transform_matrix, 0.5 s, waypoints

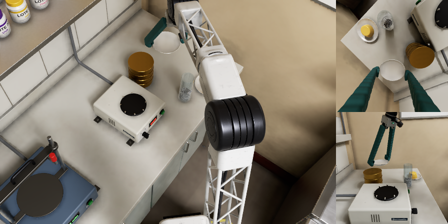R 977 52 1031, 44 2 -90, -5 100 -1, 130. Camera -116 297 2250, 50 -14 -85, -16 -99 6
matrix: -0.898 -0.046 0.439 0.977 -0.044 0.999 0.016 0.052 -0.439 -0.005 -0.899 1.031; gripper: 0.130

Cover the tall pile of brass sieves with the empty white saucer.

matrix: -0.897 -0.071 0.436 0.913 -0.065 0.998 0.028 0.142 -0.436 -0.003 -0.900 1.063; gripper: 0.107
